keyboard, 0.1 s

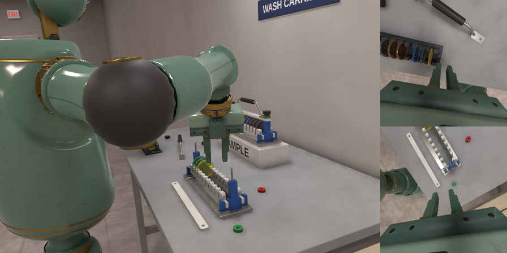R 42 231 628, -1 95 30, 100 0 1, 26. L -189 306 1256, 1 100 0, 34 0 -94, 14. Base. Camera 434, -2 24 97, 100 8 0

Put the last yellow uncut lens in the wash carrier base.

L> a6 f2 w10
